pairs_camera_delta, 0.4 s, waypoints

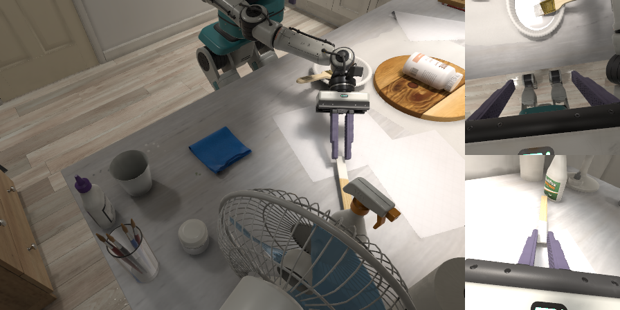R 284 -1 795, -6 99 -15, -99 -5 10, 21. L 246 -530 995, 4 64 77, -79 49 -37, 128. Camera 658, -4 -64 -77

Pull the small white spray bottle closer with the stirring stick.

R: position x=-6 y=+21 z=-18 rotation rx=-0.4 ry=-4.6 rz=-5.3 grip=-20 | L: position x=+0 y=+0 z=+0
